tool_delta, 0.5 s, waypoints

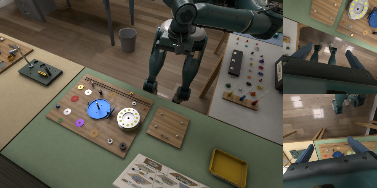R -95 350 727, 0 100 0, 95 0 -31, 110. L 129 430 460, 0 100 0, -95 0 31, 110. Base. Camera 681, 2 81 58, 100 -2 0

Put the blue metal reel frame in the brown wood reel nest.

B526498513
